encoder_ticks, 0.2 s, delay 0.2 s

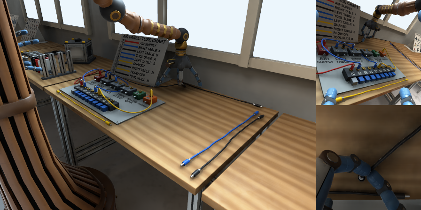R joints -27 37 54 48 -31 -74 -57, 740 -202 30, 0 0 -100, 70 71 0, 0, tips 0 -9 165, 128 0 171, 0 10 165, -123 0 174. L joints 13 -56 33 98 126 -90 33, 123 297 244, 84 -55 1, -19 -26 95, 195, tips 0 110 179, 110 0 179, 0 -109 179, -109 0 179. Torso joints 623. Camera -221 -1006 505, 63 64 -44, 72 -70 0
1745,2472,2666,2596,1699,1203,1394,0,0,-9,165,128,0,171,0,10,165,-123,0,174,2196,1414,2423,3160,3480,1026,2428,195,0,110,179,110,0,179,0,-109,179,-109,0,179,623

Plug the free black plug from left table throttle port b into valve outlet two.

1673,2438,2707,2730,1720,1126,1363,0,0,-3,160,132,0,169,0,2,159,-121,0,174,2196,1413,2423,3161,3480,1026,2429,195,0,110,179,110,0,179,0,-110,179,-110,0,179,622
